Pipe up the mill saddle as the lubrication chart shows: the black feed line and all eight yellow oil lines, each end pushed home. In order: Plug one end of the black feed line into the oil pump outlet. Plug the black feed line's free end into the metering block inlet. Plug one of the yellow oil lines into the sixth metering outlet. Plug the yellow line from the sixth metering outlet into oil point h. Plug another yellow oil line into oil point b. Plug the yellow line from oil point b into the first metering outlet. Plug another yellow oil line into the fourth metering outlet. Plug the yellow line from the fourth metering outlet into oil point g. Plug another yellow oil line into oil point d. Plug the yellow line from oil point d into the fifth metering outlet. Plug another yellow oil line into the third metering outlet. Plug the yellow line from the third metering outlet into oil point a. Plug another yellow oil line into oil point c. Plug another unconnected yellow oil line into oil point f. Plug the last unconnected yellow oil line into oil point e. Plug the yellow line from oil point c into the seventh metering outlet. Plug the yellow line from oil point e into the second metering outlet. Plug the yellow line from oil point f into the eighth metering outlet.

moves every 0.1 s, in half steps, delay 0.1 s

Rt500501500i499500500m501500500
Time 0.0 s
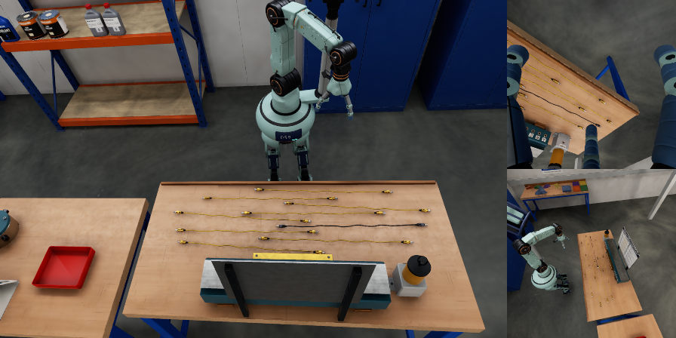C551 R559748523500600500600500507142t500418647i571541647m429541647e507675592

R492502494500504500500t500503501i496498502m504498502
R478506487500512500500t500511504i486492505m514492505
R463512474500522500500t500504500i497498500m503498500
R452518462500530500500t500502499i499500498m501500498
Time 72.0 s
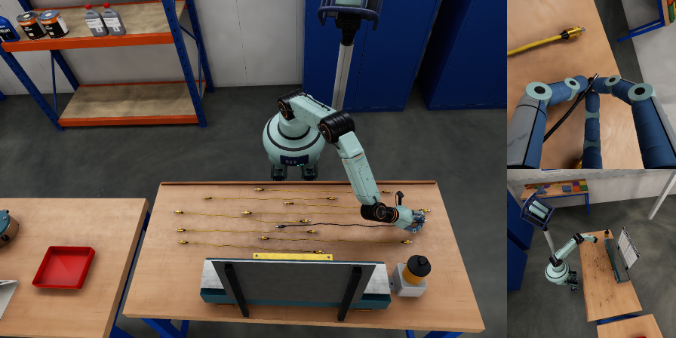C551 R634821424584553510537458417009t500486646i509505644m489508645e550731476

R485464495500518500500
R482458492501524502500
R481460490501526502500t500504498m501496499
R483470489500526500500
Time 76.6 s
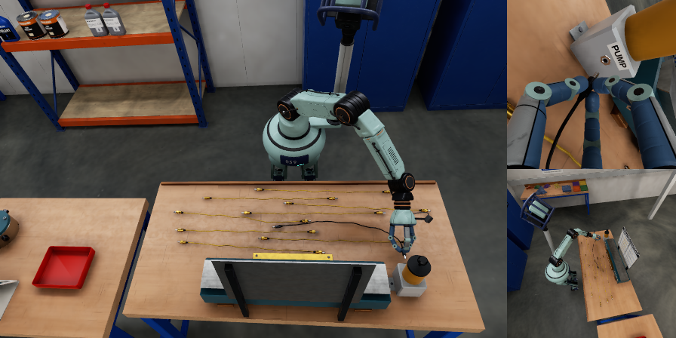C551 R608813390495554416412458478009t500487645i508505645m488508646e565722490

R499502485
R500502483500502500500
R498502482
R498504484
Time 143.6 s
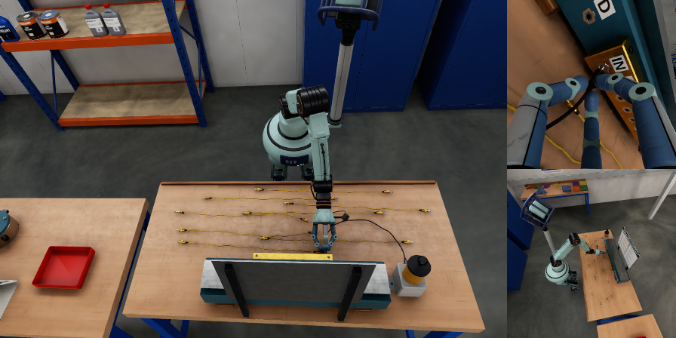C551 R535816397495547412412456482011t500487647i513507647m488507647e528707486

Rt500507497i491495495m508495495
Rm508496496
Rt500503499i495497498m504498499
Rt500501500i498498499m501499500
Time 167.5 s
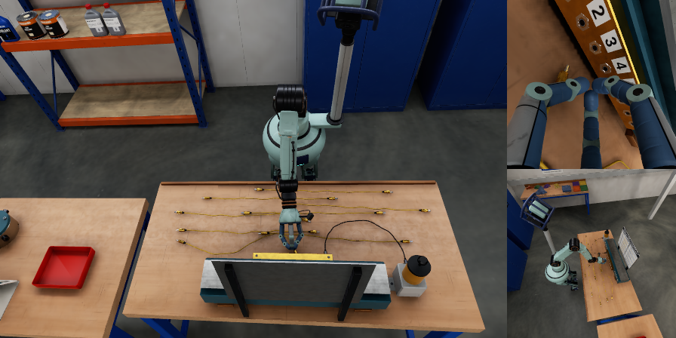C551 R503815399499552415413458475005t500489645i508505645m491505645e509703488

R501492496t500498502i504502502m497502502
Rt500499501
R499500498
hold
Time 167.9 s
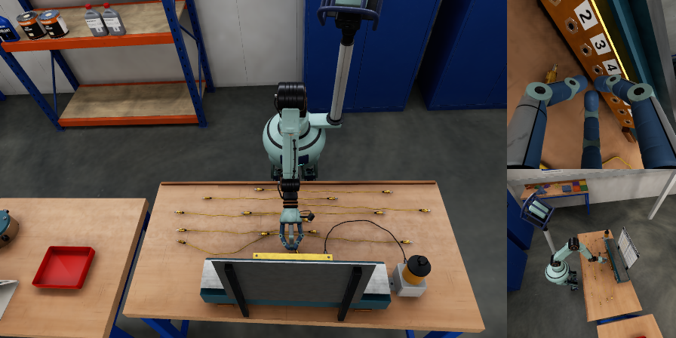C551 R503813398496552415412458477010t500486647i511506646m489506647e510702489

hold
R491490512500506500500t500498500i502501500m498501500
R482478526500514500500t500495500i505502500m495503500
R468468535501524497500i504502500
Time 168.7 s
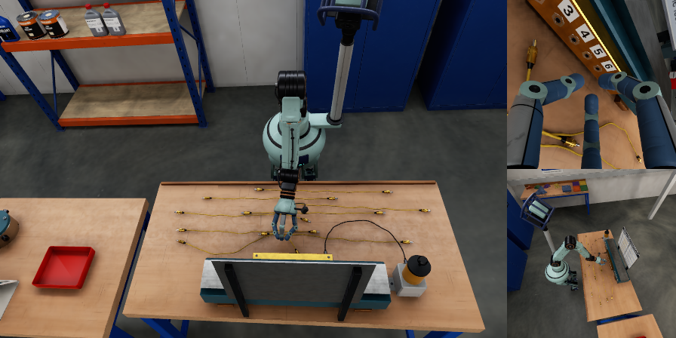C551 R492806406479553418409459497021t500481647i516509647m484509647e510695497

R432488517502532499500
R431488515502534499500
R431490515501534497500
R433492516503534497500
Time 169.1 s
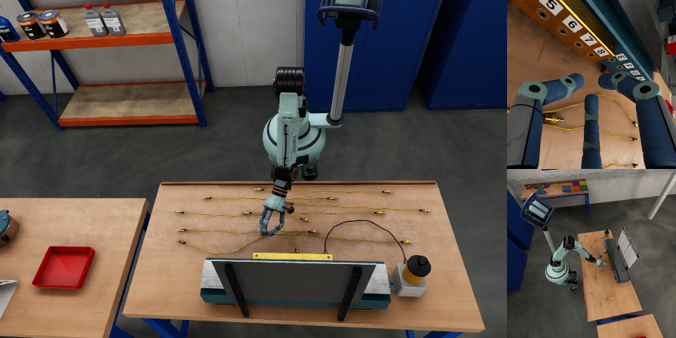C551 R477803410460555426410460519021t500481647i516509647m484509647e509693500

R433494516504534499500
R433494516502532499500
R433492516502532499500
R435492513502534499500
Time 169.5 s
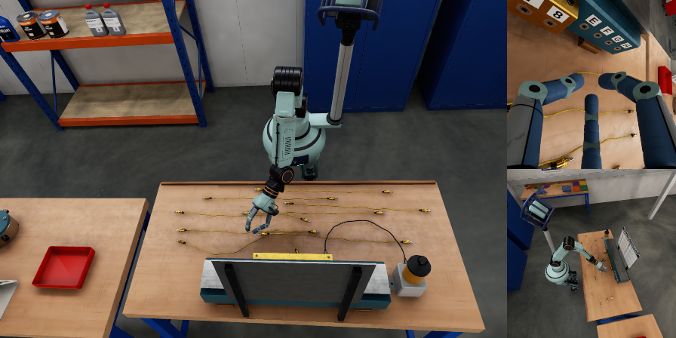C551 R462801414445557439417461539021t500481647i516509647m484509647e507694500

R436494513502534499500
R437494514502534499500
R434494518502532499500
R431498515502532499500
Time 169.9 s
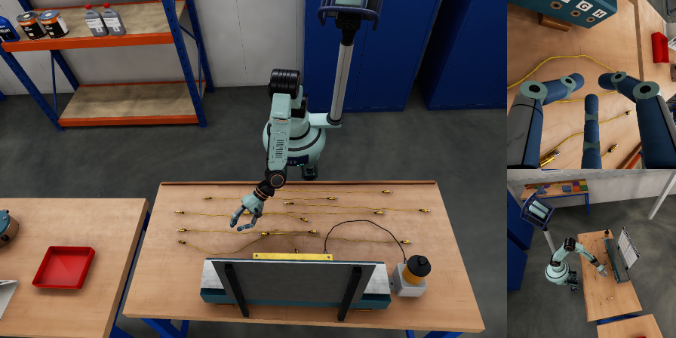C551 R447800418432558455429462558021t500481647i516509647m484509647e504695498

R428504507502530499500
R425514498502528499500
R419522489502526499500
R417526490502524499500
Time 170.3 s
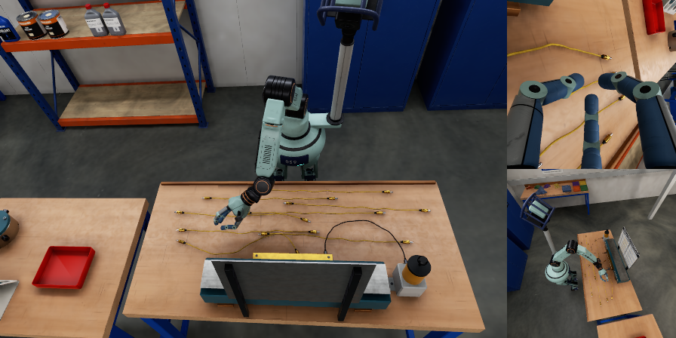C551 R431801420424559472443461573021t500481647i516509647m484509647e499700493

R416526492500524500500
R415528489500524500500
R415528484501524497500
R415526484502524499500
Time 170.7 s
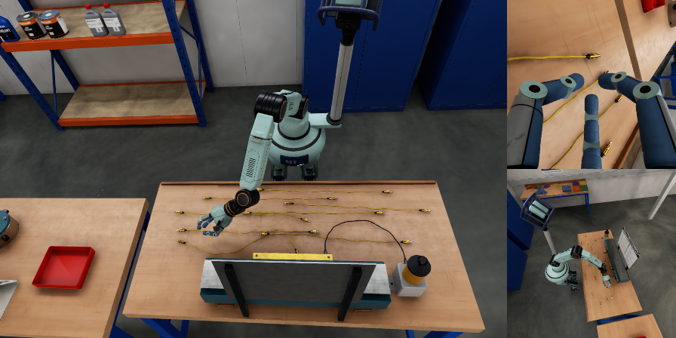C551 R412807418421561488457461582021t500481647i516509647m484509647e490712485

R416524486500524500500
R422522486500520500500
R432520489500516500500
R452514492501512502500
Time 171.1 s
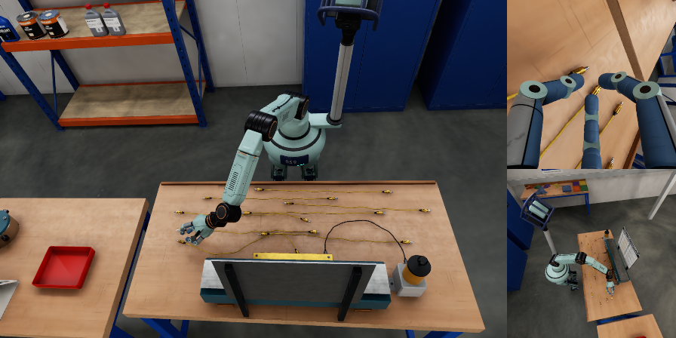C551 R394812415422562502472461587021t500481647i516509647m484509647e480728479

R470508494501508502500
R486502497
hold
hold
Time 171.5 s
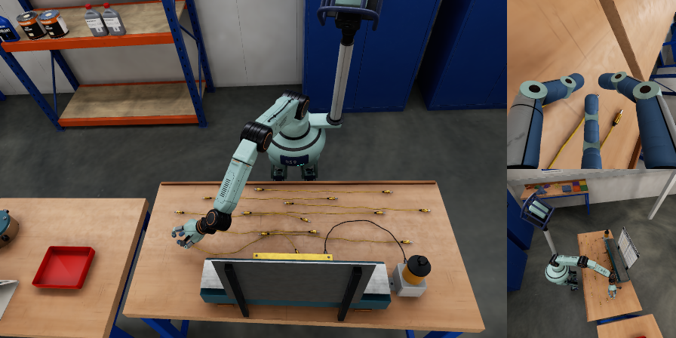C551 R387815414422562508478460589021t500481647i516509647m484509647e475738476

hold
R501504497500506500500
R502510499500512500500
R504516499500518500500
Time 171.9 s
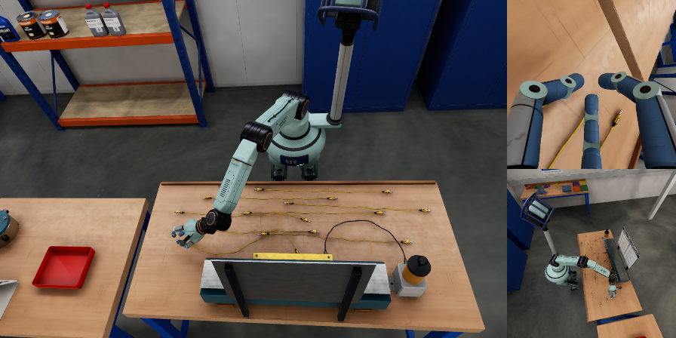C551 R387815414422562509479460589021t500481647i516509647m484509647e475739476

R504520501500524500500
R505522502500526500500
R503520503500526500500
R503518501501524502500
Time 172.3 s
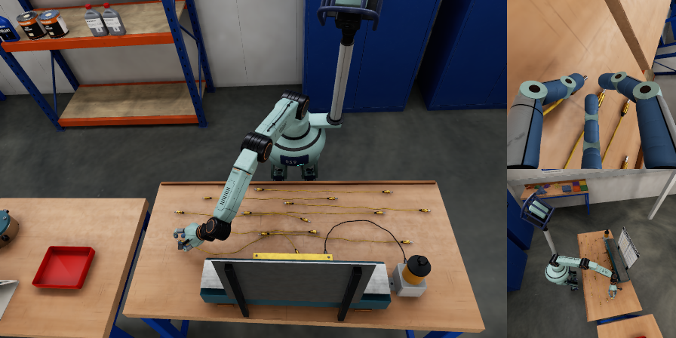C551 R388819415425562522494460592021t500481647i516509647m484509647e474751473

R503516503501518502500
R504512505500512500500
R504506505500508500500
R501504504
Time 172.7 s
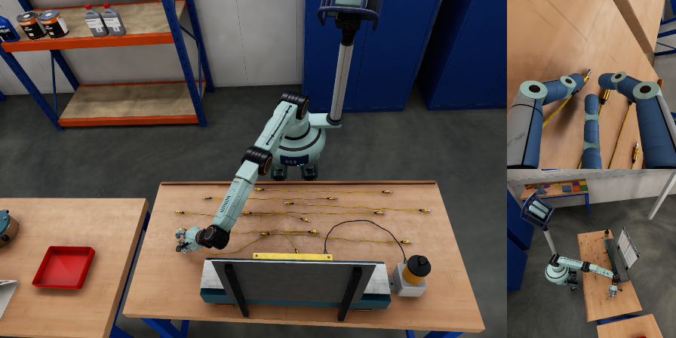C551 R389822415428562532507461592021t500481647i516509647m484509647e473768471

hold
hold
hold
R497502499500498500500
R497502499499494498500
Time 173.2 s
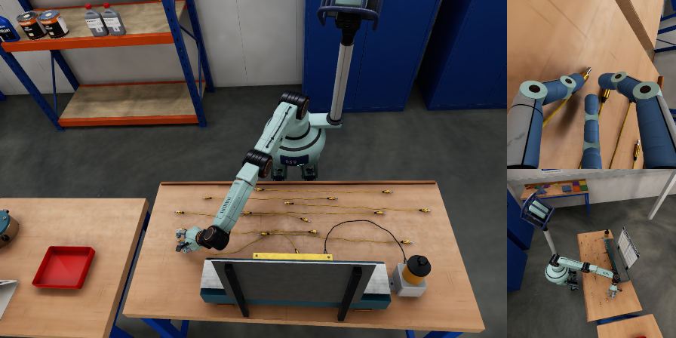C551 R389822416429562533509460591021t500481647i516509647m484509647e473772471

R496504499499490496500
R494504500498486494500
R494506500496486495500
R496504501496490495500
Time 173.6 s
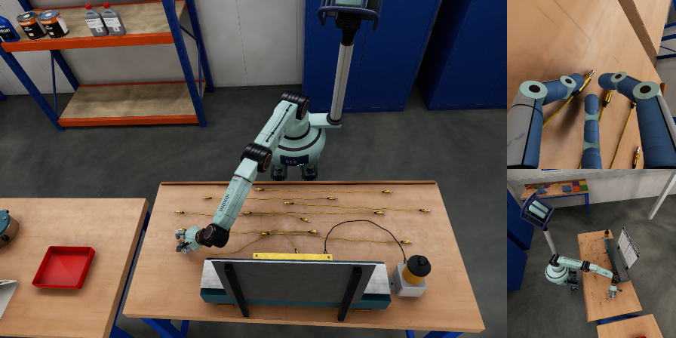C551 R388823416428563528501461592021t500481647i516509647m484509647e473761472

R498504501499492496500
R499502498499494498500
hold
hold
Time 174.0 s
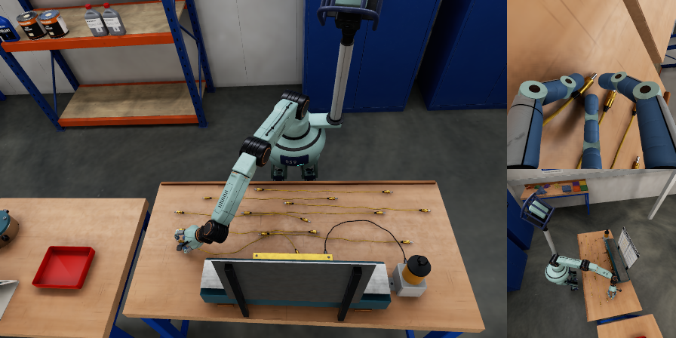C551 R387824415428565522495462592021t500481647i516509647m484509647e473754473

hold
R499504503
R499510503
R500512500
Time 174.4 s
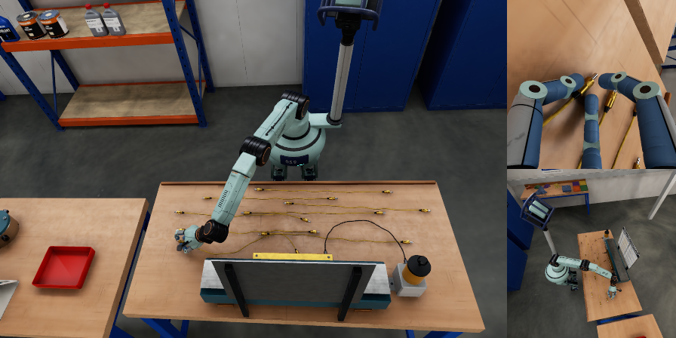C551 R387825416428566522494462592021t500481647i516509647m484509647e473754473

R500510500
R500510500
hold
Rm499499500
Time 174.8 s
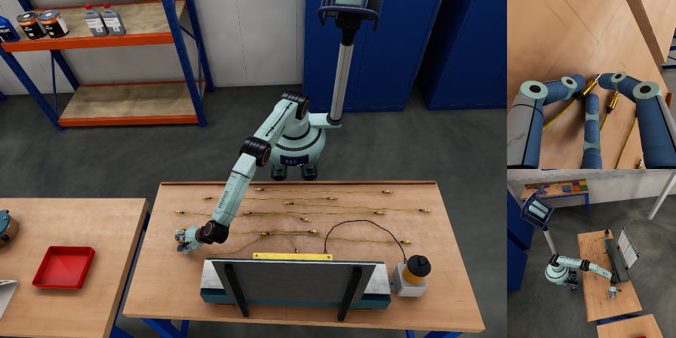C551 R387826415428565522494463593019t500483646i516509647m485510647e473755473

Rt500502501i496498500m503496500
hold
R501506502t500499501i499500500m500499500
R499500503t500499500i498499499m502498499
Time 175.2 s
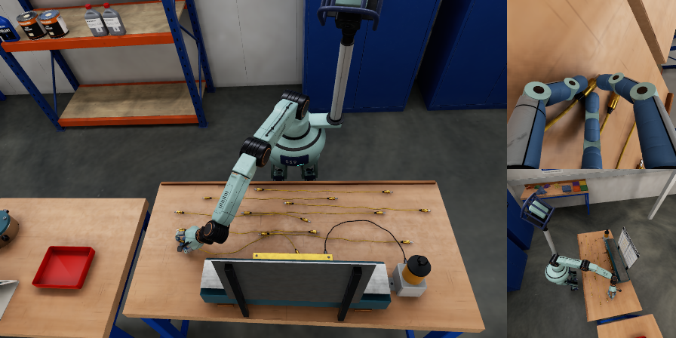C551 R387826415428565522494463593013t500486646i513507647m487509647e473755473

R502496506
R523492521t500501500i497498499
R544488539t500502500
R555492550
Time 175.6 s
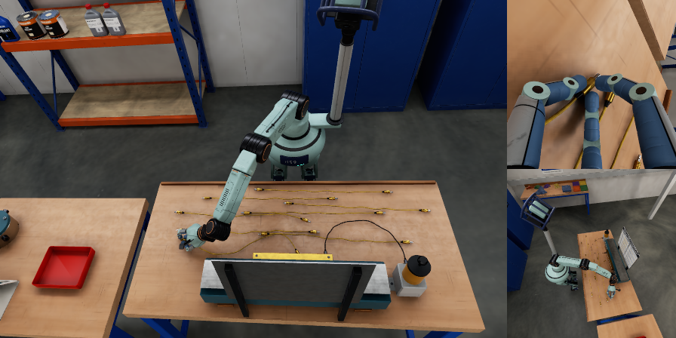C551 R390825419428565522494463593011t500485646i511506646m488507646e474750473

R551498552
R539502541t500501500m501499500
R526502529
R513506512i499500500
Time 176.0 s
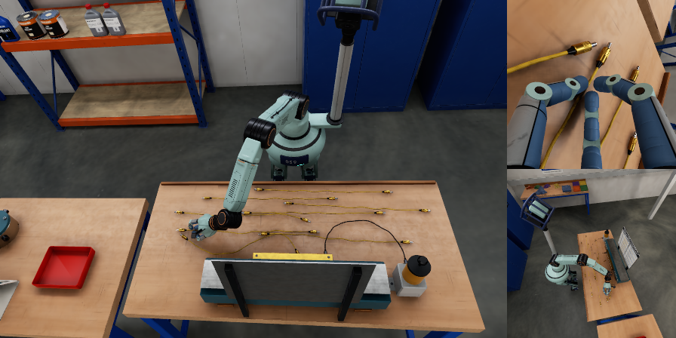C551 R400824428427565522494463593009t500487646i510506645m489507646e479733476

R505508502t500499501i501501501m499500501
R502512499
R500512500
hold
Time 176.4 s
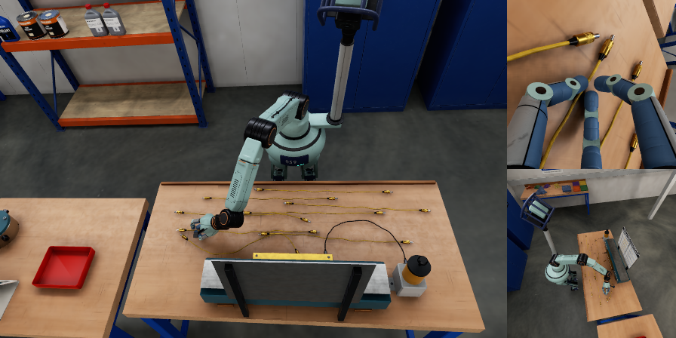C551 R401826429428565522494463593009t500487646i511506646m488506647e480732476

hold
hold
hold
R499498503
R499490503t500491501i506503500m494503500
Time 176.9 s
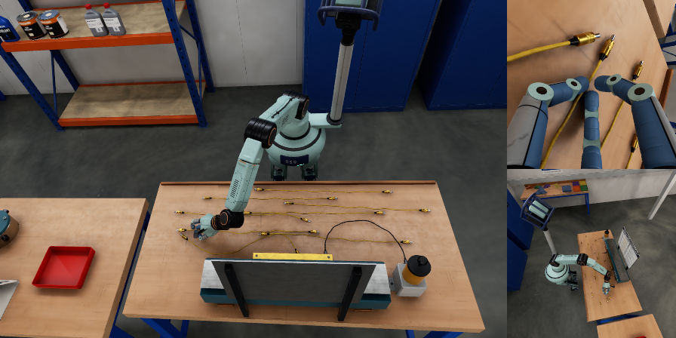C551 R401826429428565522494463593009t500488646i511506646m489507647e480733476

R496482501t500488501i507504500m492504500
R496478499501502502500t500493500m494504500
R489478493502504506500t500498499m497502500
R482482485503504508500
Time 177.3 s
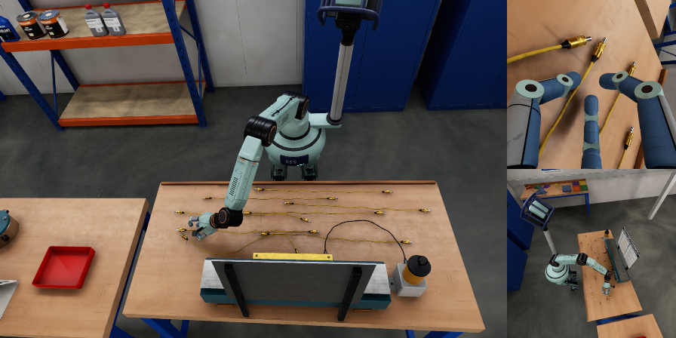C551 R400822429427565523496462592026t500478647i517510646m482510647e480731477

R472490476503504509500t500501500
R466498472504506511500
R467504474504506511500
R468506478503504509500
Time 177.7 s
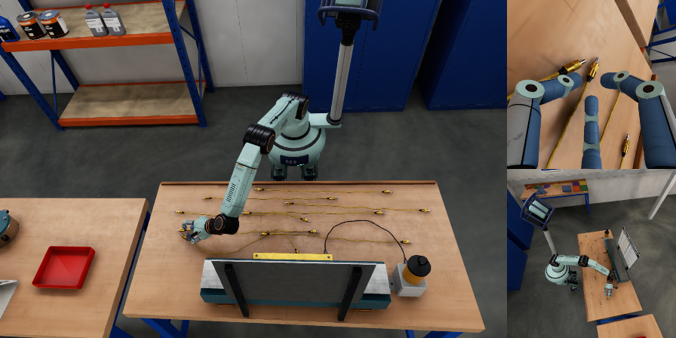C551 R394820424424559528502460591026t500479647i518510646m482510646e478739474

R474508482503502508500
R485510488502502506500
R493514494
R499514498
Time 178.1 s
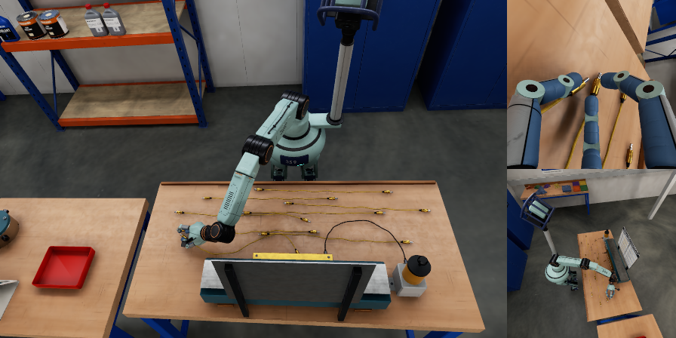C551 R389822421422555531506458590026t500479647i518510646m482510646e475752472

hold
hold
hold
R501510496500502500500
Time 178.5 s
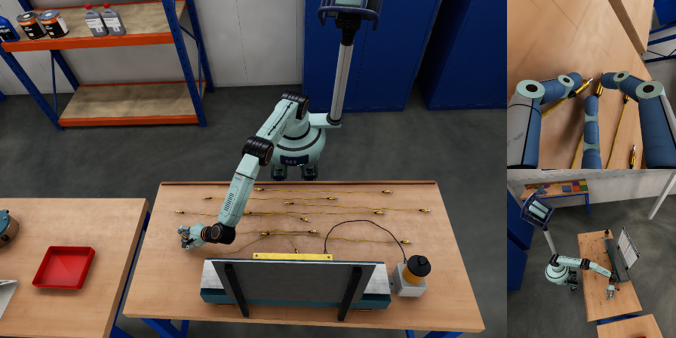C551 R389824421422555531506458591026t500479647i518510646m482510646e475753472

R502516493500506500500
R500514494
R499508496
R500508500
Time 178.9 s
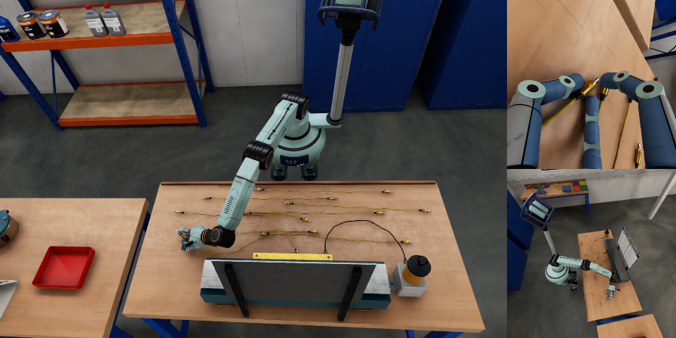C551 R389826420423555533509458590024t500481646i518510646m483511646e475759471

Rt500497501
hold
Rt500502501i496498500m502497500
hold
Rt500503501i496498500m503497500
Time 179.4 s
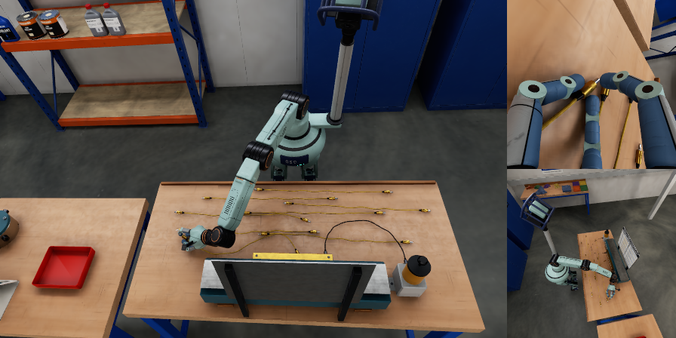C551 R389826420423555533509458590020t500483646i516510646m484511646e475759471

R501500502t500503501i496498500m503497501
R501494502i497498500
R500486500t500502499i497498498m503497498
R498482501t500505497i494496496m507496495
